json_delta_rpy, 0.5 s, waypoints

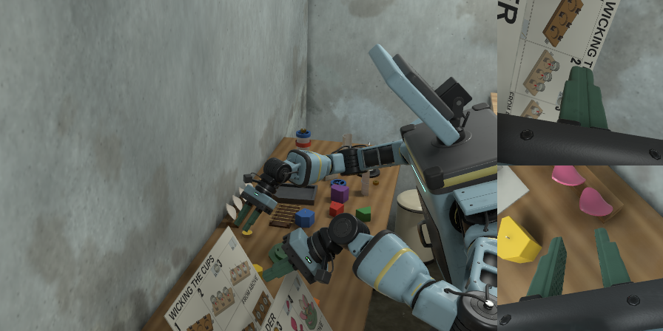R 627 -214 159, 55 41 -73, 69 -71 11, 30. L 531 333 341, 82 -8 -57, 57 -4 82, 0. Base. Camera 505 1443 1096, 5 -91 -40, -100 -5 -2

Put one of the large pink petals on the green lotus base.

{"right": {"position": {"x": 7.7, "y": -14.3, "z": -24.4}, "rotation": {"roll": -20.5, "pitch": -21.3, "yaw": 27.7}}, "left": {"position": {"x": 0.1, "y": 0.1, "z": 0.0}}, "base": {"forward": -0.1, "left": -0.1, "turn_left": 0.0}}
